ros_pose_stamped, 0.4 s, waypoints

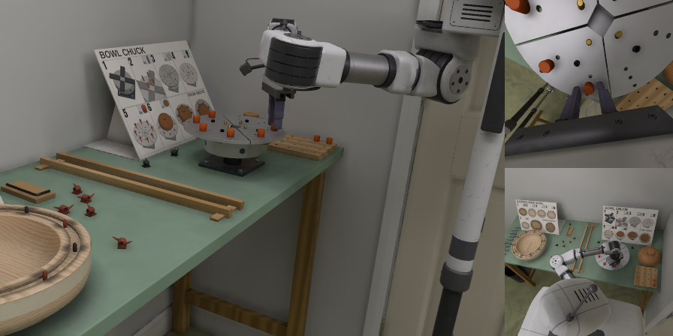R 620 -42 126, -1 -1 -100, 69 -72 0, 30. Base. Camera 92 1239 468, 39 -86 -32, -90 -44 8
pose: {position: {x: 0.6200, y: -0.0416, z: 0.1263}, orientation: {x: 0.928, y: 0.373, z: -0.007, w: 0.002}}
gripper: {position: 0.0296}
base: {forward: 0.0000, left: 0.0000, turn_left: 0.000}

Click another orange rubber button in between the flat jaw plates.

pose: {position: {x: 0.6179, y: -0.0678, z: 0.1455}, orientation: {x: 0.921, y: 0.389, z: -0.008, w: 0.002}}
